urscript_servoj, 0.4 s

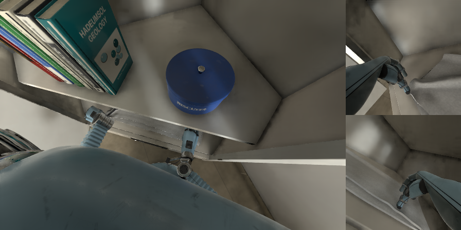R joints 21 21 -60 82 94 52 -63, 449 8 257, 36 15 -92, 92 12 37, 39, tips 16 61 127, 24 117 127, 7 117 127, -11 118 122, -27 120 106. L joints 1 17 19 94 -29 -56 97, 350 543 264, 13 1 -99, -9 -100 -2, 39, tips 16 -61 127, 25 -117 127, 6 -117 127, -11 -118 122, -27 -120 106. Torso joints 41. Camera 265 21 954, 34 13 -93, 37 -93 0
servoj([0.3719, 0.3678, -1.0461, 1.4376, 1.6435, 0.9013, -1.0955]) # right
rq_move(162) # right
set_thumb([0.016, 0.061, 0.127]) # right
set_index([0.024, 0.117, 0.127]) # right
set_middle([0.007, 0.117, 0.127]) # right
set_ring([-0.011, 0.118, 0.122]) # right
set_little([-0.027, 0.120, 0.106]) # right
servoj([0.0184, 0.2958, 0.3246, 1.6320, -0.5092, -0.9752, 1.6924]) # left
rq_move(162) # left
set_thumb([0.016, -0.061, 0.127]) # left
set_index([0.025, -0.117, 0.127]) # left
set_middle([0.006, -0.117, 0.127]) # left
set_ring([-0.011, -0.118, 0.122]) # left
set_little([-0.027, -0.120, 0.106]) # left
set_torso([0.041])

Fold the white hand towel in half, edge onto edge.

servoj([0.3731, 0.3669, -1.0472, 1.4337, 1.6405, 0.9025, -1.0916]) # right
rq_move(159) # right
set_thumb([0.016, 0.060, 0.127]) # right
set_middle([0.007, 0.117, 0.128]) # right
set_ring([-0.011, 0.117, 0.123]) # right
servoj([-0.0395, 0.2947, 0.2750, 1.6615, -0.6696, -0.8681, 1.7073]) # left
